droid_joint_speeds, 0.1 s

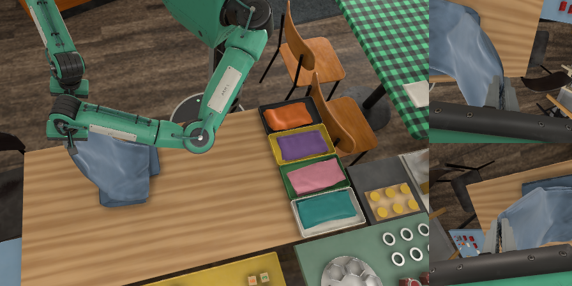R joints 99 21 -107 96 77 -81 22, 641 -78 386, 29 -19 -94, -76 54 -35, 5. L joints 67 18 -59 80 57 -88 -75, 733 54 388, 29 -19 -94, 77 -54 34, 5. Torso joints 864. Base. Camera 688 652 1293, -31 -27 -91, -71 70 3

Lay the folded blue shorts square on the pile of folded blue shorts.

[-0.04, 0.04, -0.02, -0.11, -0.03, 0.06, -0.13, 0.97, 0.01, -0.09, -0.02, -0.18, -0.03, 0.04, -0.01, 0.98, 0.000, 0.000, 0.000, 0.00]
